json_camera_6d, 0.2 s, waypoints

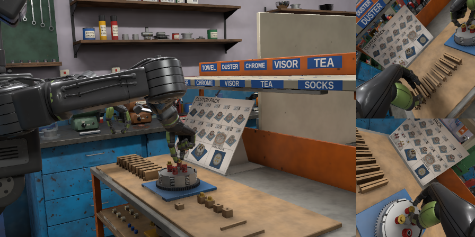R 2 127 1196, 6 99 13, 56 -14 82, 8, tips 15 30 124, 15 63 125, 6 43 72, -10 41 65, -22 40 59. L -231 46 1416, 3 99 12, -97 6 -25, 21, tips 15 -29 125, 24 -65 126, 6 -64 125, -10 -41 66, -21 -39 59. Base. Camera 398, -5 -99 -14
{"right": {"position": [0.002, 0.127, 1.196], "rotation": [-0.825, -0.026, 0.565, 0.563, -0.136, 0.815], "gripper": 0.008, "thumb": [0.015, 0.030, 0.124], "index": [0.015, 0.063, 0.125], "middle": [0.006, 0.043, 0.072], "ring": [-0.010, 0.041, 0.065], "little": [-0.022, 0.040, 0.059]}, "left": {"position": [-0.231, 0.046, 1.416], "rotation": [0.257, 0.104, -0.961, -0.966, 0.063, -0.251], "gripper": 0.021, "thumb": [0.015, -0.029, 0.125], "index": [0.024, -0.065, 0.126], "middle": [0.006, -0.064, 0.125], "ring": [-0.010, -0.041, 0.066], "little": [-0.021, -0.039, 0.059]}, "base": [0.000, 0.000, 0.000]}

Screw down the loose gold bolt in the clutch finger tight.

{"right": {"position": [0.003, 0.126, 1.196], "rotation": [-0.959, 0.010, 0.284, 0.280, -0.143, 0.949], "gripper": 0.007, "thumb": [0.015, 0.031, 0.124], "index": [0.015, 0.063, 0.125], "middle": [0.006, 0.043, 0.074], "ring": [-0.010, 0.041, 0.066], "little": [-0.021, 0.039, 0.058]}, "left": {"position": [-0.231, 0.046, 1.417], "rotation": [0.258, 0.107, -0.960, -0.966, 0.061, -0.252], "gripper": 0.021, "thumb": [0.015, -0.029, 0.125], "index": [0.024, -0.064, 0.126], "middle": [0.006, -0.064, 0.125], "ring": [-0.010, -0.041, 0.066], "little": [-0.021, -0.039, 0.059]}, "base": [0.000, 0.000, -0.001]}
